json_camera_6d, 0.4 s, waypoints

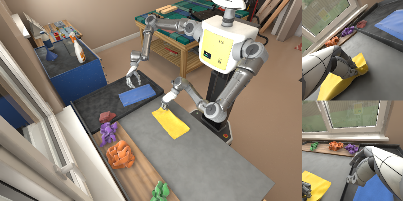R -111 -119 1342, 44 88 17, -80 47 -37, 37, tips 14 24 134, 25 77 136, 6 77 136, -11 77 131. L 110 52 1353, -1 73 68, 84 -36 40, 0, tips 17 -42 135, 24 -56 136, 8 -57 136, -11 -51 131. Base. Camera 1061, -7 -69 -72
{"right": {"position": [-0.111, -0.119, 1.342], "rotation": [0.406, -0.029, -0.913, -0.803, 0.466, -0.372], "gripper": 0.037, "thumb": [0.014, 0.024, 0.134], "index": [0.025, 0.077, 0.136], "middle": [0.006, 0.077, 0.136], "ring": [-0.011, 0.077, 0.131]}, "left": {"position": [0.110, 0.052, 1.353], "rotation": [-0.538, -0.581, 0.611, 0.843, -0.362, 0.398], "gripper": 0.000, "thumb": [0.017, -0.042, 0.135], "index": [0.024, -0.056, 0.136], "middle": [0.008, -0.057, 0.136], "ring": [-0.011, -0.051, 0.131]}, "base": [0.000, 0.000, 0.000]}

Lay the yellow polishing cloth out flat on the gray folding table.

{"right": {"position": [-0.111, -0.118, 1.342], "rotation": [0.406, -0.029, -0.913, -0.803, 0.467, -0.372], "gripper": 0.037, "thumb": [0.014, 0.024, 0.134], "index": [0.025, 0.077, 0.135], "middle": [0.006, 0.077, 0.136], "ring": [-0.011, 0.077, 0.131]}, "left": {"position": [0.068, -0.010, 1.219], "rotation": [-0.568, -0.563, 0.600, 0.823, -0.398, 0.406], "gripper": 0.000, "thumb": [0.020, -0.065, 0.125], "index": [0.021, -0.042, 0.130], "middle": [0.006, -0.049, 0.132], "ring": [-0.011, -0.052, 0.132]}, "base": [0.000, 0.000, 0.000]}
